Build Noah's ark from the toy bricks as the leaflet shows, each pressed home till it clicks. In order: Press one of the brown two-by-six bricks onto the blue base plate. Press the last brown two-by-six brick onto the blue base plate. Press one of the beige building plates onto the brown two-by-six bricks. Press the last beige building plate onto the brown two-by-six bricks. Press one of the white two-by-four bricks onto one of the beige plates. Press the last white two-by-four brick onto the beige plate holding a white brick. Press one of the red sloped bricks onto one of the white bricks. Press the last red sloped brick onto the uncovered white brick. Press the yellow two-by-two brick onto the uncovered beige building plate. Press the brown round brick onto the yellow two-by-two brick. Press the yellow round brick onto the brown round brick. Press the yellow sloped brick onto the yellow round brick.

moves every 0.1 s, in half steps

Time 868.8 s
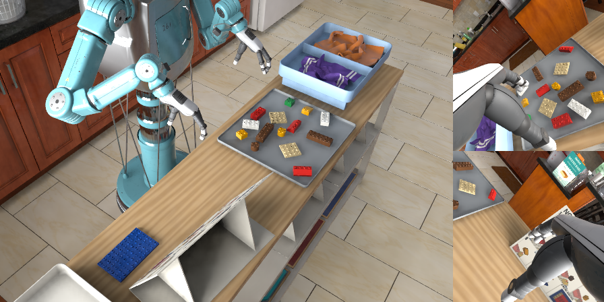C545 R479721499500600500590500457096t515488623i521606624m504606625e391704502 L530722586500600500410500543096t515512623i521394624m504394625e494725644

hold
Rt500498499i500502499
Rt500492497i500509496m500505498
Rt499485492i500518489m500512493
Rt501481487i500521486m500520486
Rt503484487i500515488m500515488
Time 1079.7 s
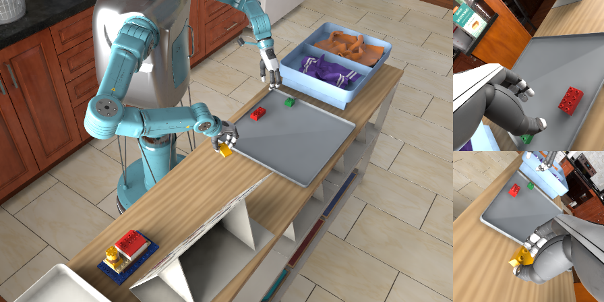C545 R506756515500600500576500565027t515526624i521568625m504567626e427687471 L550749599501600500450500587044t515483625i522423626m504423626e524707692

R483496473500510502500e552342491
R483496473500510500500e536390506
R481494471500510500500
R478496469500510500500
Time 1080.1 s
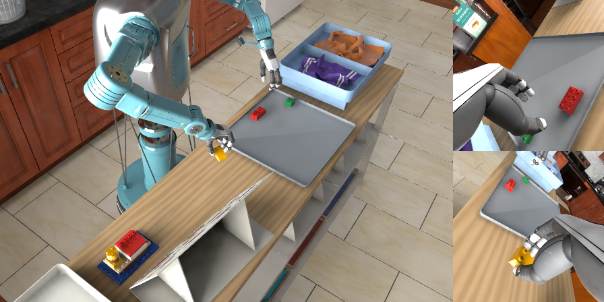C545 R503755510500600501580500560027t515526624i521568625m504567626e434662471 L550750599501600500450500587044t515483625i522423626m504423626e524707692

R481498471500510500500
R480496469498512500500
R468494456498518500500
R453490434500526500500
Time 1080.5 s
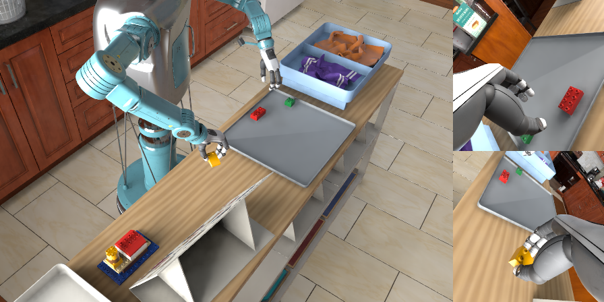C545 R497754501500600500587500549027t515526624i521568625m504567626e431655473 L550750599501600500450500587044t515483625i522423626m504423626e524707692

R444488423500532500500
R436492415500536500500
R429494407498540502500
R423494402500542502500
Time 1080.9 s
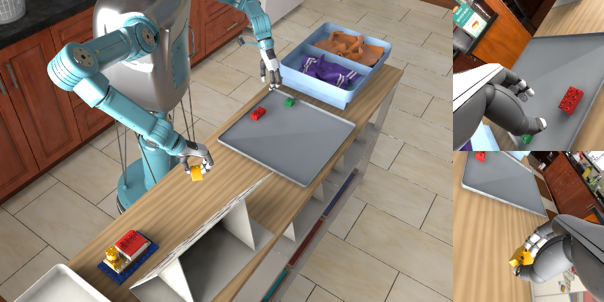C545 R483752483500600500597500524027t515526624i521568625m504567626e413653477 L550750599501600500450500587044t515483625i522423626m504423626e524707692

R417494396500544502500
R415494394500546500500
R415496394500546500500
R415498394500546500500
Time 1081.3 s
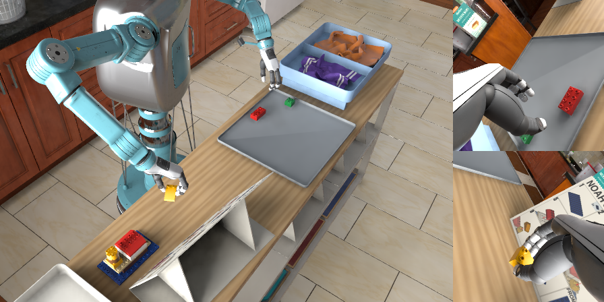C545 R466751461500600501600500492027t515526624i521568625m504567626e396655485 L550750599501600500450500587044t515483625i522423626m504423626e524707692

R417500392498544502500
R419500392498544502500
R421498394498542500500
R419498392500540500500
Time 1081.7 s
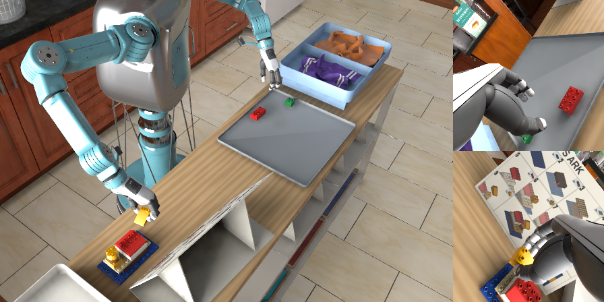C545 R449750438501600500592500461027t515526624i521568625m504567626e389659489 L550750599501600500450500587044t515483625i522423626m504423626e524707692

R421498390500538500500e490540498
R429500401498532502500
R442500419498526502500
R457500438498518502500
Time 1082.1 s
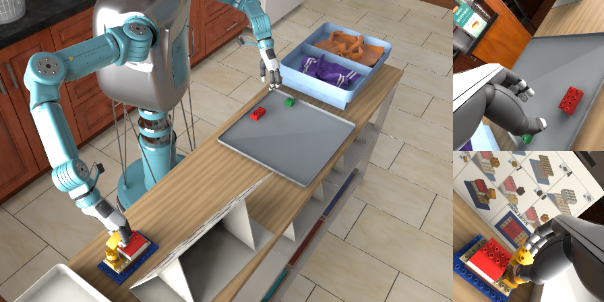C545 R436750421500600501583500444027t515526624i521568625m504567626e389667488 L550750599501600500450500587044t515483625i522423626m504423626e524707692

R470500455498512500500e504528494
R483502475e500524498
Re500510498
hold
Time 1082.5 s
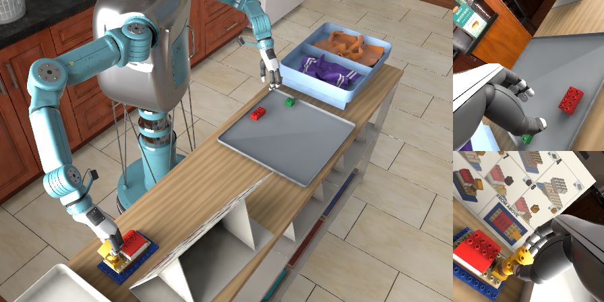C545 R432750414500600500580500440027t515526624i521568625m504567626e389671487 L550749599501600500450500587044t515483625i522423626m504423626e524707691

hold
hold
R500508500498498502500
R500516502496494502500
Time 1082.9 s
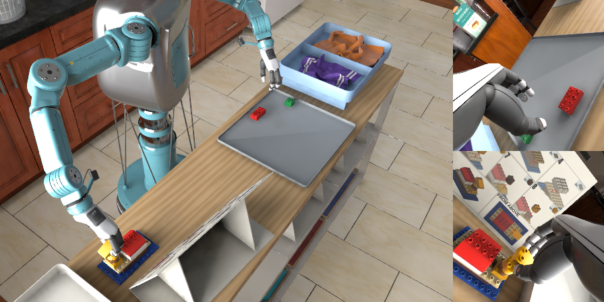C545 R432751414500600499580500440027t515526624i521568625m504567626e390671487 L550750599501600500450500587044t515483625i522423626m504423626e524707691

R500520502494492502500
R500520500496492502500
R498516500498496502500t500510498m500495498
R500510500
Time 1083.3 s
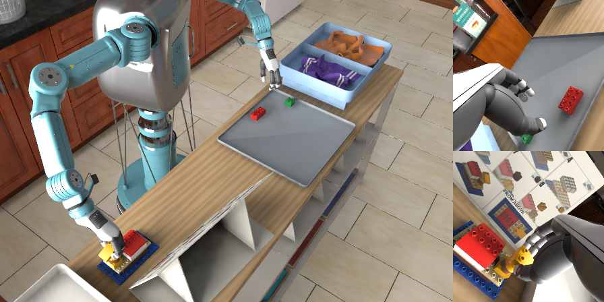C545 R432755414498600496583499444027t515525624i521568625m504567626e390674487 L550750599501600500450500587044t515483625i522423626m504423626e524707691

R498506502
hold
hold
R498508500t501517495i499490497m501492497
R498510502t502527491i499484495m501489496
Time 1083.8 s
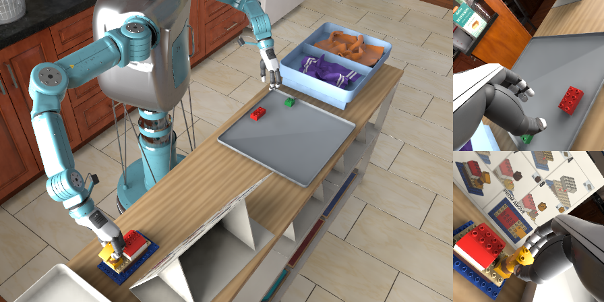C545 R432755414498600496583499444027t515526624i521568625m504567625e390674487 L550750599501600500450500587044t515483625i522423626m504423626e524707691

R498514502t502529490i499483495
R498518502m500489496
R498520502i500483495
R496522504
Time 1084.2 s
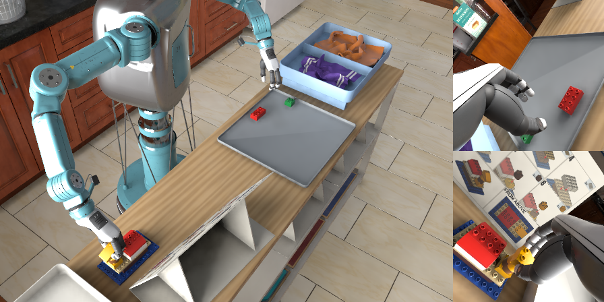C545 R432756415499600496583499444025t515527624i521567625m504567625e389675487 L550750599501600500450500587044t515483625i522423626m504423626e524707691

R496526504
R496528504t504529490m501490497
R496528504
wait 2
R498518502t501515496i499491498m500495498
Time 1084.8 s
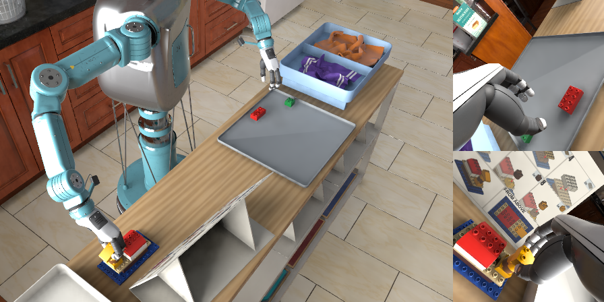C545 R432757415499600495582498443025t515527624i521567625m505567625e389676487 L550750600501600500450500587044t515483625i522423626m504423626e524707691

R500510500t499500500i500499500m500499500
R500508500t500499500i500501500m500501500
R500506500t500499500i500502500m500502500
Rt500499500i500502500m500502500
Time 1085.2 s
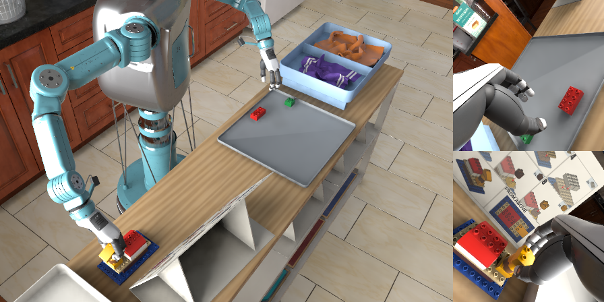C545 R432757414498600496583499444030t514525624i521569625m504569625e390675487 L550750599501600500450500587044t515483625i522423626m504423626e524707691

R500498500t500498500i500502500m500503500
Rt500492500i500508500m500507500
R500496500i500507500
R498488500t501495500i500504500
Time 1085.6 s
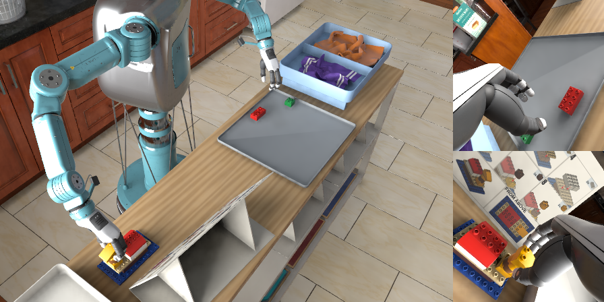C545 R432757415498600496583499444042t514519624i521576625m504575625e390675487 L550750599501600500450500587044t515483625i522423626m504423626e524707691

R498476502
R502460504
R508446510
R528440533
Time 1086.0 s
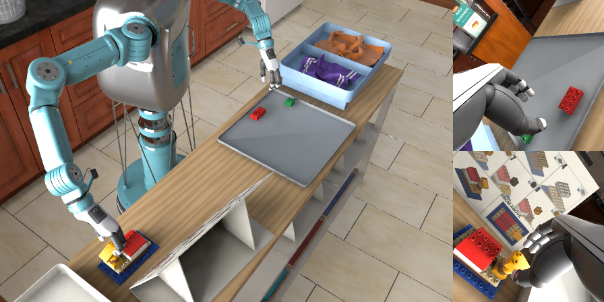C545 R432749415498600496583499444044t515517624i521577625m504577625e388670488 L550750599501600500450500587044t515483625i522423626m504423626e524707691

R547444560502502498500
R564452577
R570462583504504498500
R570474587e540404508
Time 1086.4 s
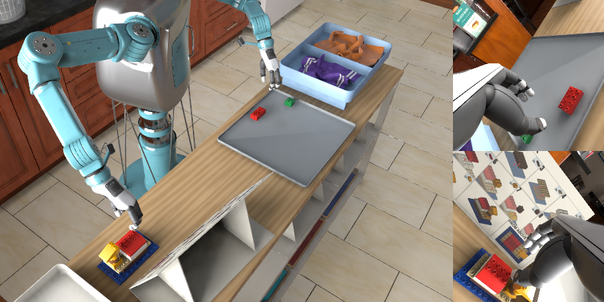C545 R444739430499600497582499442045t515517624i521577625m504577625e388652492 L550750599501600500450500587044t515483625i522423626m504423626e524707691

R570482589504502498500
R573490595
R575498596504502498500
R564504585
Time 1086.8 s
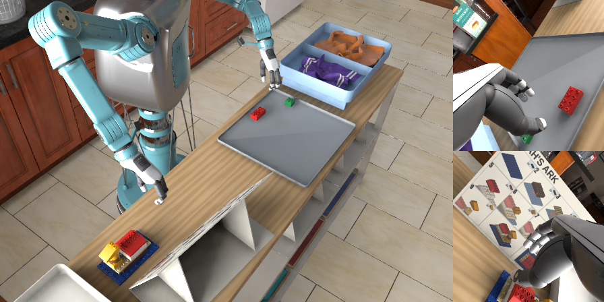C545 R457736447500600498581499441045t515517624i521577625m504577625e406632492 L550750599501600500450500587044t515483625i522423626m504423626e524707691

R551508570502502500500
R536506548
R524506533e538490496 L500500500
R513502517
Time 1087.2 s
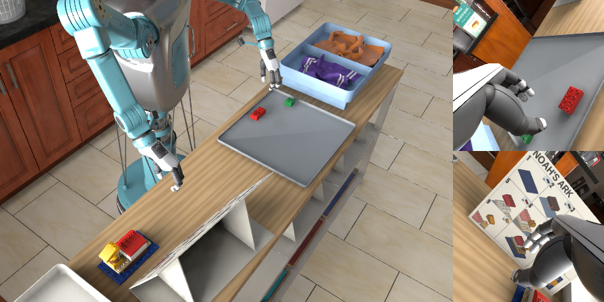C545 R468737461500600499580500440045t515517624i521577625m504577625e422625492 L550750599501600500450500587044t515483625i522423626m504423626e524707691

hold
hold
hold
hold
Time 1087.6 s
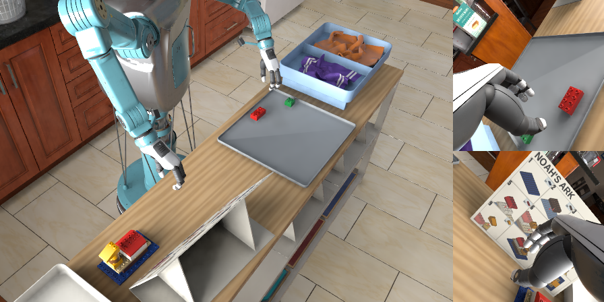C545 R468737461500600500580500440045t515517624i521577625m504577625e422625492 L550750599501600500450500587044t515483625i522423626m504423626e524707691

hold
hold
hold
hold
